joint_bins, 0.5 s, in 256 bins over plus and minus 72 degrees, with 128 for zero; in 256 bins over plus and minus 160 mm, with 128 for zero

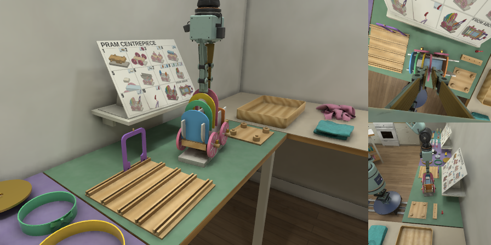R joints 4 35 102 0 43 -13, 794 -48 278, 1 0 -100, 17 -99 0, 15. Torso joints 192. Base. Camera 302 731 462, 57 -75 -34, -80 -61 0

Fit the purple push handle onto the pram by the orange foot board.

124 128 122 126 135 121 22 128 128 128 128
